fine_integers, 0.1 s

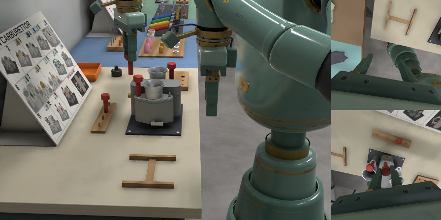R 434 -117 193, 0 0 -100, 21 -98 0, 24. L 325 245 193, 0 0 -100, -28 -96 0, 72. Base. Camera 590 1008 529, -20 -89 -40, -98 22 -1
43365,-11708,19341,-31209,-3346,-54,2359,32458,24528,19339,-31085,4437,41,7178,0,0,0

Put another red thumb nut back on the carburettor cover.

41475,-11108,19609,-30931,-5521,19,1775,32453,24559,19336,-31082,4434,33,7178,3,2,0
